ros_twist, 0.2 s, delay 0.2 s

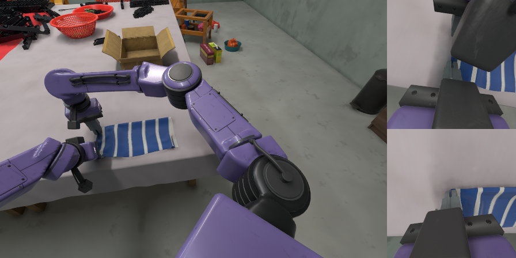R 641 -235 14, 4 -8 -100, -54 -84 5, 4. L 562 -167 19, 45 -47 -76, -65 -76 8, 3. Camera 93 -64 510, 39 -55 -74, -82 -57 0

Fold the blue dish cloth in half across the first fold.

right_twist: {linear: {x: 0.042, y: 0.050, z: 0.090}, angular: {x: -0.09, y: -0.14, z: 0.09}}
right_gripper: {position: 0.000}
left_twist: {linear: {x: 0.041, y: 0.052, z: 0.087}, angular: {x: -0.22, y: -0.24, z: 0.00}}
left_gripper: {position: 0.000}
